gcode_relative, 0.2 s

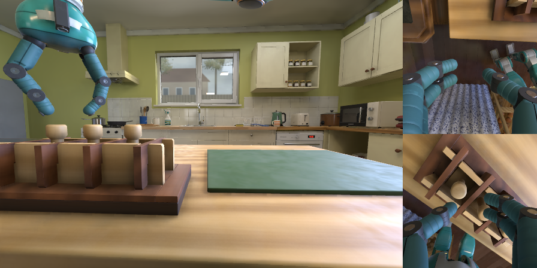R 493 80 137, 5 -1 -100, 38 -92 3, 36, tips 0 -26 146, 12 27 147, -12 26 147. L 428 290 191, 0 0 -100, -41 -91 0, 34, tips 0 26 145, 12 -25 147, -12 -25 147. Base. Head -21 4. Camera 180 -31 110, 93 -35 -8, -35 -94 0

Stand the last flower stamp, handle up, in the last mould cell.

T1 G91 G1 X-8.5 Y-47.3 Z13.7 A0.3 B0.5 C0.0 S47.7
T1 M100 (index) 0.0 -2.0 0.1
T1 M100 (middle) 0.0 -2.0 0.1
T2 G91 G1 X0.0 Y0.0 Z0.0 A0.0 B0.0 C0.0 S34.3
